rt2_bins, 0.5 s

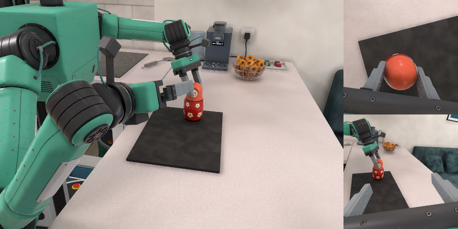R 485 -406 1130, 44 89 -14, 87 -38 31, 110. L 542 -8 977, 37 -21 -90, -49 -87 0, 54. Camera 561 -927 1336, -10 89 -45, 99 12 2

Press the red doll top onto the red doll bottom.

0 128 128 128 128 128 128 0 127 128 127 128 128 128 154
